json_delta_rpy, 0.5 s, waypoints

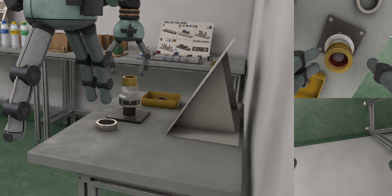R 545 -237 1064, 0 0 -100, 0 100 0, 126, tips 0 -75 146, 12 74 147, -12 74 147. L 351 317 1001, 0 0 -100, -89 -45 0, 66, tips 0 42 145, 12 -41 146, -12 -41 147. Base. Camera 761 -515 1170, -37 89 -27, 92 39 4

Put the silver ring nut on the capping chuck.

{"right": {"position": {"x": 0.0, "y": -0.9, "z": -0.2}, "rotation": {"roll": 0.1, "pitch": -0.1, "yaw": 0.0}}, "left": {"position": {"x": -4.6, "y": -76.2, "z": -14.4}, "rotation": {"roll": -0.1, "pitch": 0.0, "yaw": 18.7}, "grip": 0.58, "thumb": {"thumb_x": 0.0, "thumb_y": 3.0, "thumb_z": 0.0}, "index": {"index_x": 0.0, "index_y": -4.6, "index_z": 0.0}, "middle": {"middle_x": 0.0, "middle_y": -4.6, "middle_z": 0.0}}, "base": {"forward": 0.0, "left": 0.1, "turn_left": 0.0}}
